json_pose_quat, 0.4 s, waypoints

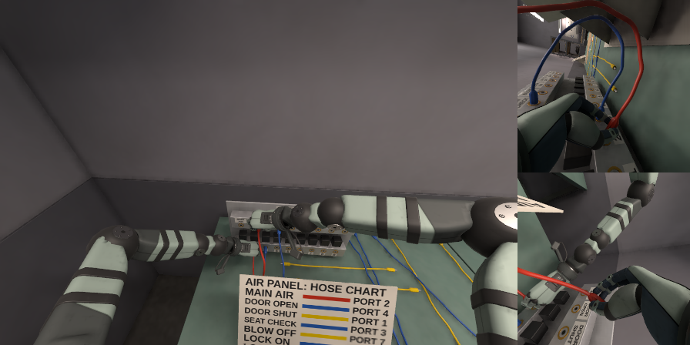R 503 49 1119, 46 15 -88, -1 99 16, 9, tips 13 27 105, 20 48 106, 6 50 104, -8 36 47. L 544 73 890, 47 -13 -87, 1 99 -14, 4, tips 14 -27 104, 14 -48 106, 5 -38 52, -9 -36 47. Base. Camera 143 10 1595, 81 9 -58, 11 -99 0
{"right": {"position": [0.503, 0.049, 1.119], "rotation": [0.237, 0.012, 0.968, 0.079], "gripper": 0.009, "thumb": [0.013, 0.027, 0.105], "index": [0.020, 0.048, 0.106], "middle": [0.006, 0.050, 0.104], "ring": [-0.008, 0.036, 0.047]}, "left": {"position": [0.544, 0.073, 0.890], "rotation": [0.241, -0.010, 0.968, -0.070], "gripper": 0.004, "thumb": [0.014, -0.027, 0.104], "index": [0.014, -0.048, 0.106], "middle": [0.005, -0.038, 0.052], "ring": [-0.009, -0.036, 0.047]}, "base": [0.000, 0.000, 0.000]}

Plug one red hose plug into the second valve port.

{"right": {"position": [0.502, 0.049, 1.119], "gripper": 0.000, "thumb": [0.015, 0.040, 0.101], "index": [0.018, 0.041, 0.103], "middle": [0.005, 0.046, 0.102]}, "left": {"position": [0.547, 0.073, 0.891], "gripper": 0.000, "thumb": [0.015, -0.037, 0.100], "index": [0.015, -0.038, 0.102], "middle": [0.005, -0.038, 0.053]}}
